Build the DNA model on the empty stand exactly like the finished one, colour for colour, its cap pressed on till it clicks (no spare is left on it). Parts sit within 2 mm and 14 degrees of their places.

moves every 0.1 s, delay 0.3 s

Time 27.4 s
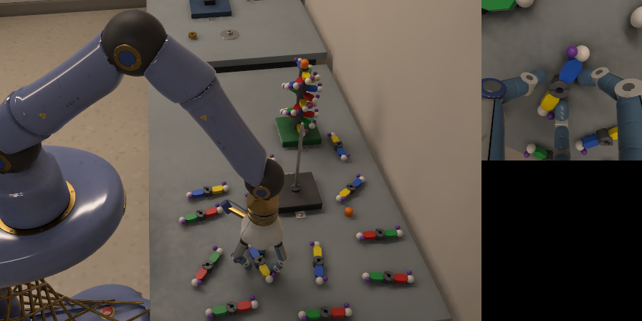C544 R509720400497600499591503542040t500472646i525514646m475514646e461592409

Rt500500501i496497500m504497500
Rt500499500i500499500m504497500
Ri501500500m505497500
Rm505497500
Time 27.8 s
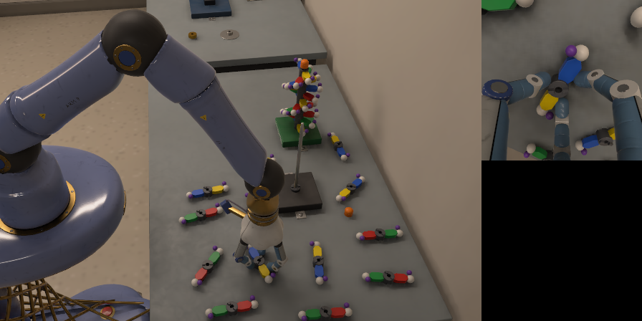C544 R509720400497600499591503542031t500478647i520512647m480512647e461592409

Rt500502499i499499499m501499499
Rt500506498i494496498m505496497
Rt500510496i489493495m509493494
R501497500t500513495i486491493m513492493
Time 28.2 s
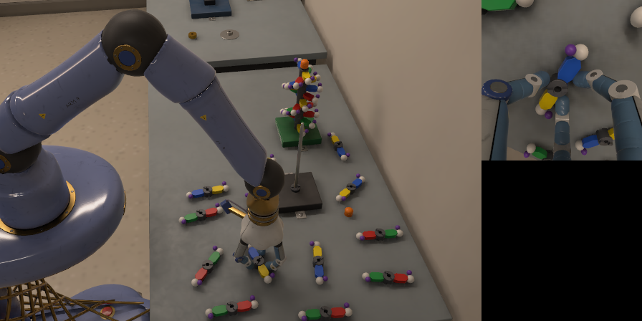C544 R509720400497600499591503542029t500476647i520512647m484511647e461592410

R501492500i489493494m510492494
R501485500t500512495i495495498m507491495
R500478500i496496498
R500471501500501500500m506490495
